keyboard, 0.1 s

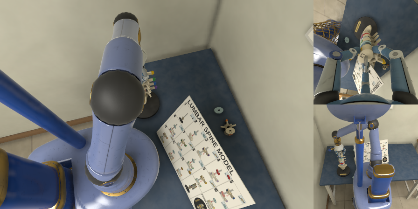R -98 713 463, 2 100 -1, 98 -2 20, 35, tips 0 -23 146, 24 12 146, -24 13 146. Base. Camera 1001, -3 91 42, 100 3 0

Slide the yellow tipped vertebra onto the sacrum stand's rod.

> f4 x15
